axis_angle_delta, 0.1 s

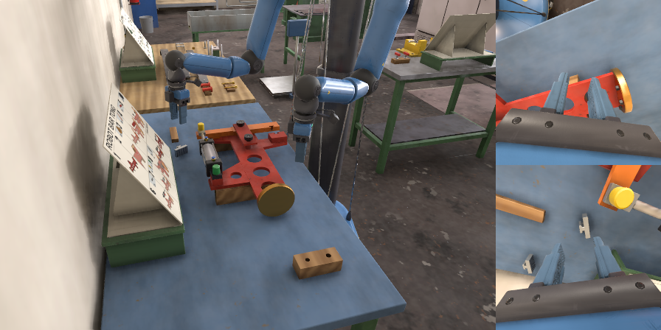R 452 -436 151, 5 -2 -100, 26 96 0, 46. L 493 94 166, 0 0 -100, 96 27 0, 33. Base. Camera 1447 453 765, -73 -42 -54, -50 86 0

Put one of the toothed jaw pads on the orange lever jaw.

right position: 0.1 0.0 0.0
left position: 0.1 0.0 0.0
base: -0.7 -1.0 3.7
